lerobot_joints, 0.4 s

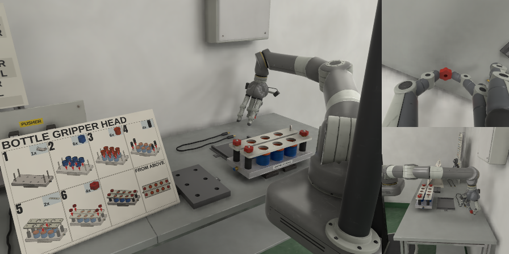R joints 58 77 82 56 -100 98 -147, 727 -344 63, 16 6 -99, -40 92 -1, 25, tips 0 -25 175, 30 108 170, 0 23 177, -30 95 176. Torso joints 732. Base. Camera -268 625 524, 80 -48 -36, -53 -85 -4
{"j1.pos": 58.1, "j2.pos": 76.8, "j3.pos": 81.7, "j4.pos": 55.5, "j5.pos": -100.4, "j6.pos": 98.3, "j7.pos": -147.3, "grip.pos": 16, "thumb_x.pos": 0.0, "thumb_y.pos": -24.7, "thumb_z.pos": 175.3, "index_x.pos": 30.3, "index_y.pos": 108.3, "index_z.pos": 170.1, "middle_x.pos": 0.0, "middle_y.pos": 23.4, "middle_z.pos": 177.4, "ring_x.pos": -30.3, "ring_y.pos": 94.9, "ring_z.pos": 176.0, "t1.pos": 731.6, "forward.pos": 0.0, "left.pos": 0.0, "turn_left.pos": 0.0}

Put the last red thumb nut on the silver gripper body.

{"j1.pos": 70.7, "j2.pos": 73.0, "j3.pos": 87.3, "j4.pos": 75.3, "j5.pos": -99.2, "j6.pos": 99.4, "j7.pos": -143.7, "grip.pos": 7, "thumb_x.pos": 0.0, "thumb_y.pos": -14.0, "thumb_z.pos": 171.6, "index_x.pos": 30.3, "index_y.pos": 108.9, "index_z.pos": 169.7, "middle_x.pos": 0.0, "middle_y.pos": 6.7, "middle_z.pos": 171.4, "ring_x.pos": -30.3, "ring_y.pos": 94.8, "ring_z.pos": 176.0, "t1.pos": 737.2, "forward.pos": 0.0, "left.pos": 0.0, "turn_left.pos": 0.0}
